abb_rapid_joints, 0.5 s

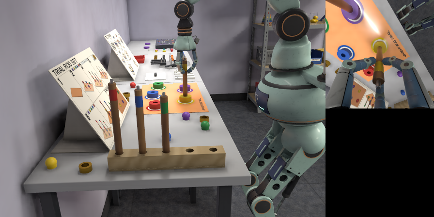R joints 12 16 122 3 35 -125, 379 -81 143, 0 0 -100, -35 94 0, 18, tips 0 -19 144, 13 8 144, -14 9 144. Torso joints 285. Base. Camera 470 1145 433, 1 -94 -35, -100 0 -4
MoveAbsJ [11.9,16.1,122.1,2.9,34.7,-124.5], vmax, fine, tool0;
g_MoveTo 17.8;
Set_thumb [0.0,-18.8,144.4];
Set_index [13.3,7.9,144.4];
Set_middle [-14.0,8.7,144.4];
Set_torso [284.7];
Set_base [0.0,0.0,0.0];

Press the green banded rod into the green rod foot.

MoveAbsJ [12.0,16.3,122.1,2.9,34.5,-124.6], vmax, fine, tool0;
g_MoveTo 38.2;
Set_thumb [0.0,-27.0,146.2];
Set_index [23.3,14.2,146.4];
Set_middle [-23.8,14.0,146.4];
Set_base [0.1,-0.1,0.0];
